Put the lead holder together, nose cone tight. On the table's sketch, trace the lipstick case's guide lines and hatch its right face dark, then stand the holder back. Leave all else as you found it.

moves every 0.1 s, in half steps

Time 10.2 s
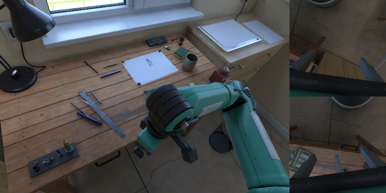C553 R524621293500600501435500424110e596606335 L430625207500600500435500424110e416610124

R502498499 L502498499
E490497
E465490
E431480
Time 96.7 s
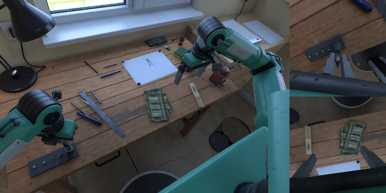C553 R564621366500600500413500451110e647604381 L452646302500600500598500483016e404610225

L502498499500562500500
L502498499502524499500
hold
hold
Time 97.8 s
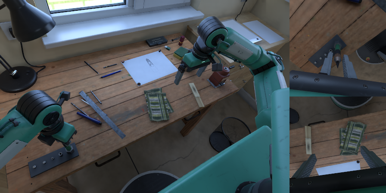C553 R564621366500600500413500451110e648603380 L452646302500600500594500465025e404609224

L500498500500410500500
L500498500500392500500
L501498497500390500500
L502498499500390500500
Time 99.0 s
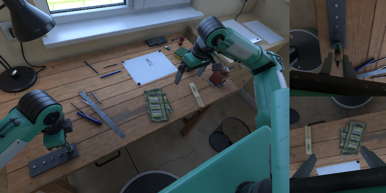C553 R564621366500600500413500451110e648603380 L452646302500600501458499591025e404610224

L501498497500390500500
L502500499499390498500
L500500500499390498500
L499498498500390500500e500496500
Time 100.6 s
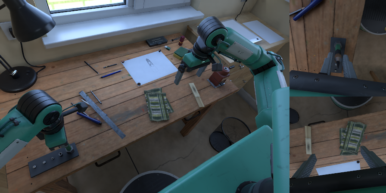C553 R564621366500600500413500451110e648603380 L452646302499600501550501414025e404609224

L501498497500476500500
hold
hold
L502498499500500500496
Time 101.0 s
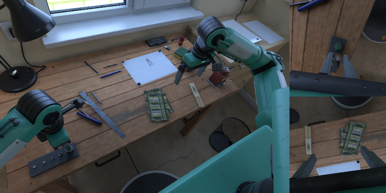C553 R564621366500600500413500451110e648603380 L452646302499600500559501420025e404609224

hold
L502500499500500500496
hold
L502498499500502500496
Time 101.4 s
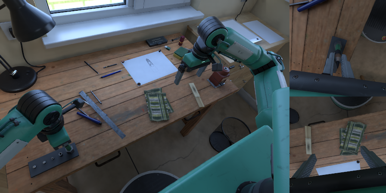C553 R564621366500600500413500451110e648603380 L452646302499600500560501420017e404609224

hold
L501498497500500500496
hold
hold
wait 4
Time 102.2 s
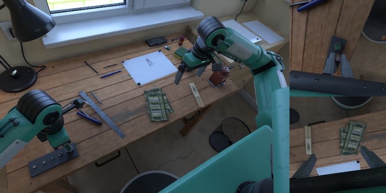C553 R564621366500600500413500451110e648603380 L452646302500600500559500419015e404609224

L502500499500544500500
L502500499501590502500
L502498499501608502500
L502498499500610500500
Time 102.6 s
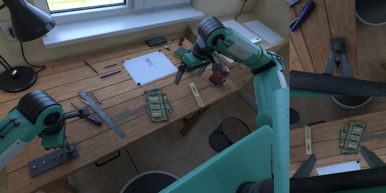C553 R564621366500600500413500451110e648603380 L452646302499600501510501401015e404610224

L500498500500608500500e498496501
L501498497500604500500
L501498497501566502500
hold
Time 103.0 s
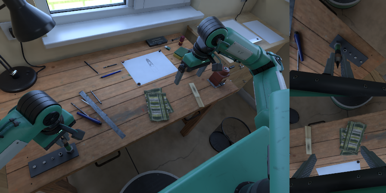C553 R564621366500600500413500451110e648603380 L452646302500600501446501416015e404609224

hold
L502498499500500500500
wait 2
L502498499500546500500
L501498497500590500500
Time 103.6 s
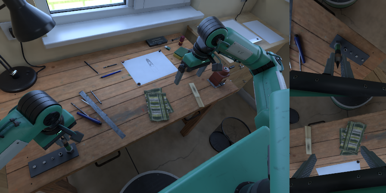C553 R564621366500600500413500451110e648603380 L452646302500600501435500424015e404610224

L501498497500608500500
L501498497500608500500e501496502
L502498499499610503500
L502498499499602503500
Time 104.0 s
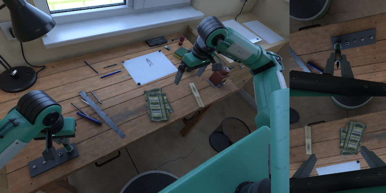C553 R564621366500600500413500451110e648603380 L452646301500600501400500495015e404609224

L502498499500564500500
L501498497500522500500
hold
hold
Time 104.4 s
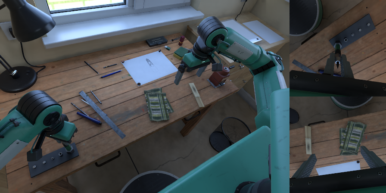C553 R564621366500600500413500451110e648603380 L452646301500600501403500524015e404610224

L501498497500546500500
L501498497500590500500
L500498500501608502500
L500496500499608503500e500496504
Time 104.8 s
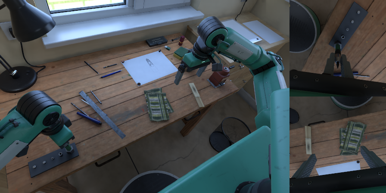C553 R564621366500600500413500451110e648603380 L452646301501600501428500569015e404610224

L500496500499608503500
L501498497501602502500
L501498497501564502500
L501498497500524500500
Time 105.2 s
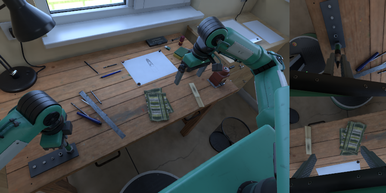C553 R564621366500600500413500451110e648602380 L452646301500600501487499599015e404610224

L500498500500504500500
hold
hold
L501498497501544502500
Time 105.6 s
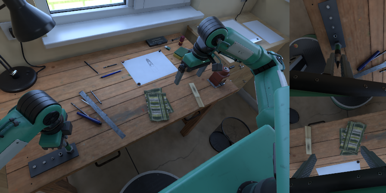C553 R564621366500600500413500451110e648602380 L452646302501600500489500599015e404610224

L501498497501590502500
L502498499501608502500
L502498499500610500500
L502498499500608500500
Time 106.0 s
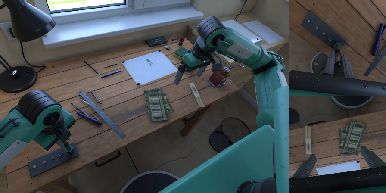C553 R564621366500600500413500451110e648602380 L452646302500600500558500581015e404610224

L502498499501602502500e498496501
L502498499501566502500
L500498500500524500500
hold
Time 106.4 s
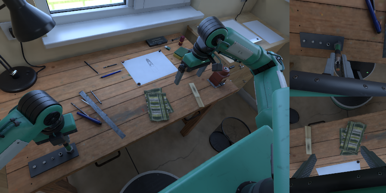C553 R564621366500600500413500451110e648603380 L452646302500600500590500544015e404610224

hold
hold
L502498499501546502500
L502498499501592502500
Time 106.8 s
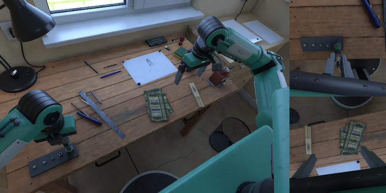C553 R564621366500600500413500451110e648603380 L452646302500600500597500523015e404610224

L501498497500608500500
L501498497500602500500
L501498497500564500500
L502498499500524500500
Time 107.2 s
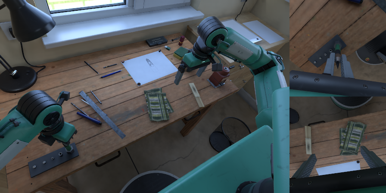C553 R564621366500600500413500451110e648603380 L452646302500600500594500465015e404610224

hold
hold
hold
L501498497500500500514
L501498497500500500510
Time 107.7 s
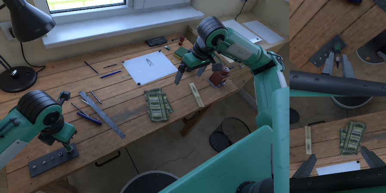C553 R564621366500600500413500451110e648603380 L452646302500600500594500465029e404610224

hold
L502500499
hold
hold
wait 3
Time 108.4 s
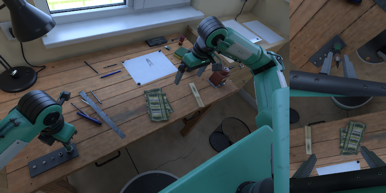C553 R564621366500600500413500451110e648603380 L452646302500600500594500465025e404610224

L501498497500456500500e500494500
L501498497500410500500
L500498500500392500500
L500500500500390500500
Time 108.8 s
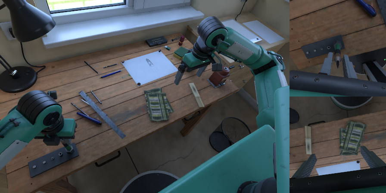C553 R564621366500600500413500451110e648602380 L452646302500600500599500516025e404610224

L500498500500390500500
L502498499501392502500
L501498497500392500500e500496500
L501498497502390499500
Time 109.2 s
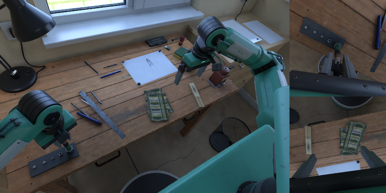C553 R564621366500600500413500451110e648602380 L452646302500600500556500583025e404610224

L501498497500390500500
L502500499500392500500
L502498499500392500500
L502498499500390500500
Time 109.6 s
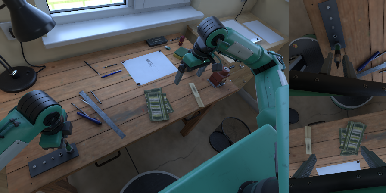C553 R564621366500600500413500451110e648602380 L452646302500600501478500598025e404610224

L502498499500390500500e499496503
L501498497502390499500
L501498497502390499500
L502498499499392498500
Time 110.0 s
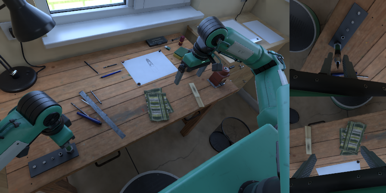C553 R564621366500600500413500451110e648602380 L452646301500600501414499551025e404610224

L500498500499390498500
L502498499500390500500
L501498497500392500500e498498501
L501498497502392499500
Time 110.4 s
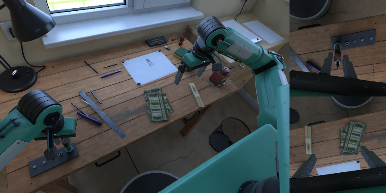C553 R564621366500600500413500451110e648602380 L452646301500600501404500473025e404610224

L501498497502390499500
L502498499500392500500
L502498499500392500500
L502498499502390499500e499498503
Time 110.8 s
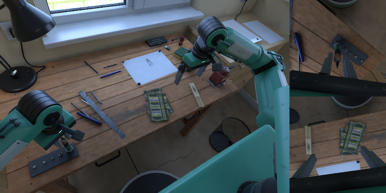C553 R564621366500600500413500451110e648602380 L452646302499600501454500411025e404611224

L502500499502392499500
L501498497499390498500
L502496499499392498500
L502500499500398500500
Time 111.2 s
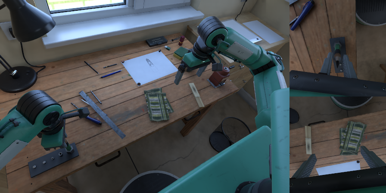C553 R564621366500600501413500451110e648603380 L452646302500600500532500405025e404611224

L502500499500434500500
hold
hold
hold
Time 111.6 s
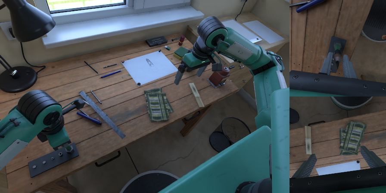C553 R564621366500600500413500451110e648603380 L452646302500600500558500418025e404611225

L501498497501500502496
hold
L502498499502500499496
hold
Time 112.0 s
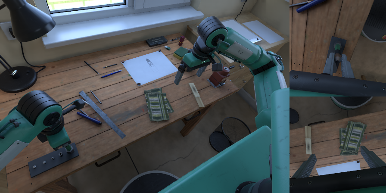C553 R564621366500600500413500451110e648603380 L452646302500600501558501419017e404611224

L500498500500500500496
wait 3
L501498497500500500496
hold
hold
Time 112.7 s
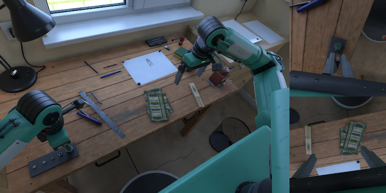C553 R564621366500600500413500451110e648603380 L452646302500600500558501418016e404611224

hold
L502500499
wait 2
L502500499500546500500
L502500499500592500500
L501500497501610502506
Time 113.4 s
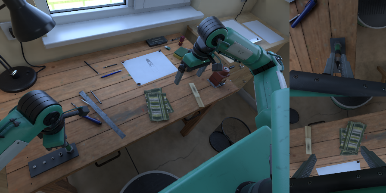C553 R564621366500600500413500451110e648603380 L452646302500600500519501402015e404611225

L499500498501602502500
L499500498500564500500
L500500500500522500500
hold
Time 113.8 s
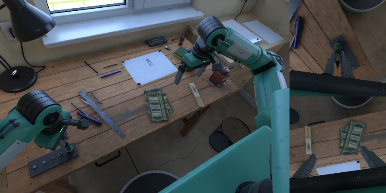C553 R564621366500600500413500451110e648603380 L452646302500600501480501402015e404612224

hold
L501500497501546502500
L501500497501592502500e500494500
L501500497500608500500
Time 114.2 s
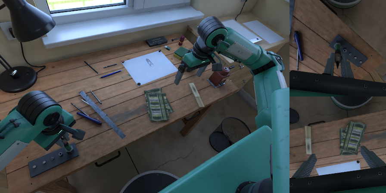C553 R564621366500600500413500451110e648603380 L452646302500600501441501419015e404611224

L499500498500600500500
L499500498500566500500
hold
hold
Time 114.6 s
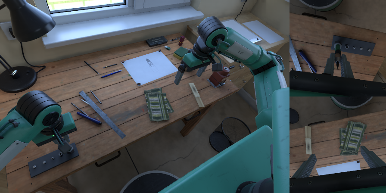C553 R564621366500600500413500451110e648603380 L452646301500600501415501448015e404611224

hold
L502500499499546503500
L502500499499590503500
L502500499501608502500
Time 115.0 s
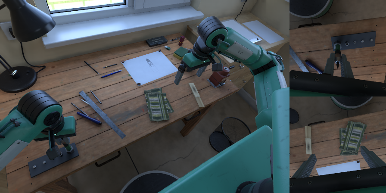C553 R564621366500600500413500451110e648603380 L452646301500600501401500488015e404611225

L501500497500604500500
L501500497500566500500
hold
hold
